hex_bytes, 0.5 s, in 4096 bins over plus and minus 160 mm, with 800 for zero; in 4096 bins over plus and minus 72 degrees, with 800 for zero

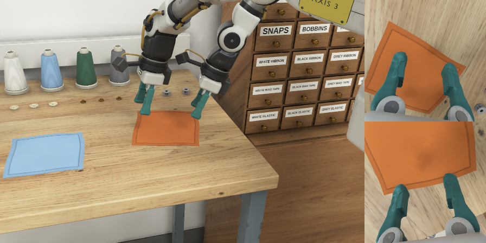R 50 434 897, -36 93 0, 3 1 100, 48. L -81 418 877, -24 97 -4, -30 -3 95, 49. Camera 489, 1 47 88, 100 -3 0

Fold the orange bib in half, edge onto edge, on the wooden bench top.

7D17DE8D381283B7BA5487CD87C9667DB81294F536
